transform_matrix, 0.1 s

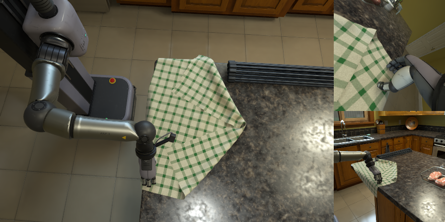R 464 -523 927, 4 -2 -100, 5 -100 3, 44, tips 12 11 104, 17 67 105, 3 68 105, -10 68 102. Camera 519 -581 1767, -2 32 -95, 100 7 0
matrix: 0.998 0.054 0.038 0.464 0.055 -0.998 -0.023 -0.523 0.037 0.025 -0.999 0.927; gripper: 0.044; thumb: 0.012 0.011 0.104; index: 0.017 0.067 0.105; middle: 0.003 0.068 0.105; ring: -0.010 0.068 0.102

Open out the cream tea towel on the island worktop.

matrix: 0.998 0.055 0.035 0.464 0.056 -0.998 -0.026 -0.523 0.034 0.028 -0.999 0.931; thumb: 0.010 0.011 0.104; index: 0.017 0.068 0.105
